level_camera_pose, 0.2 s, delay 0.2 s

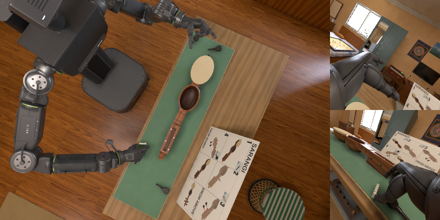R -127 1041 -86, 33 89 31, 95 -32 -8, 36, tips 13 6 104, 13 73 106, 6 37 63, -9 34 56, -18 33 50. L 137 791 338, 37 11 -92, -92 20 -34, 60, tips 13 11 103, 13 -88 104, 5 -37 63, -8 -33 55, -18 -32 50. Base. Camera 1095, -1 100 9, 100 1 0
R468760229533589531595468492036t500500500i500500500m500500500r500500500l500500500 L534698335537511408408520466060t500500500i500500500m500500500r500500500l500500500 B500500500

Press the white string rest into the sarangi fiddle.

R468763230507587549600494495036 L534698334537511408408520466060i500499500r500499500
